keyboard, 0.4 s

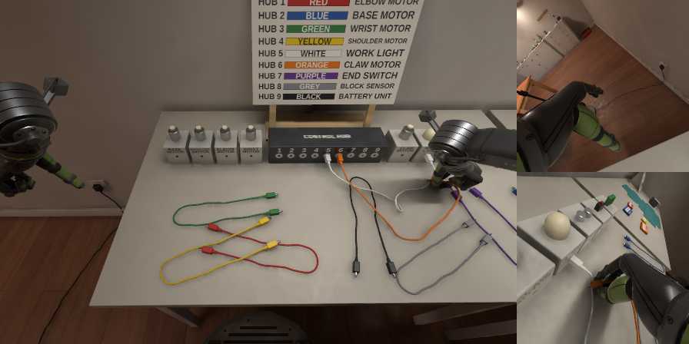R 484 531 380, 0 100 4, 99 0 14, 0, tips 12 41 123, 27 58 127, 4 50 124, -10 43 56, -22 42 51. L -426 404 286, 0 100 3, 100 0 -1, 96, tips 15 12 123, 23 -106 124, 6 -106 125, -10 -40 66, -21 -39 60. Base. Head 0 52. Camera 551, 0 79 62, 100 0 0

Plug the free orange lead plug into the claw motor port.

R> f2 thumb -1 -5 3 index 1 2 1 middle 0 2 1
